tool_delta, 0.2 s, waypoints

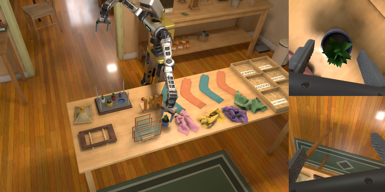R -359 1130 2041, -22 96 -20, 73 29 62, 110. L 203 1383 1199, -13 98 -15, -77 0 64, 74. Base. Camera 1449, 2 69 72, 100 -3 0

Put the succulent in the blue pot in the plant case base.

R500500500 L500500502500500500500 B500500500
